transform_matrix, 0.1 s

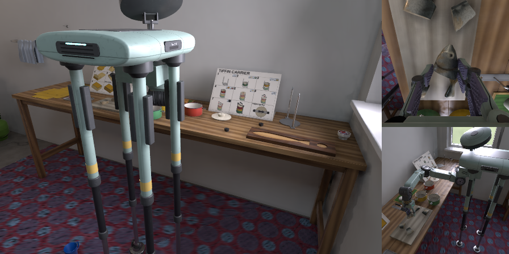R 518 488 89, 0 0 -100, 100 0 0, 50. Base. Camera -757 -588 548, 84 37 -40, 41 -91 2
matrix: 0.001 1.000 0.001 0.518 1.000 -0.001 -0.001 0.488 -0.001 0.001 -1.000 0.089; gripper: 0.050
base: 0.000 0.000 0.000

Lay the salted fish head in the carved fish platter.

matrix: -0.008 1.000 0.001 0.519 1.000 0.008 -0.001 0.467 -0.001 0.001 -1.000 0.128; gripper: 0.046
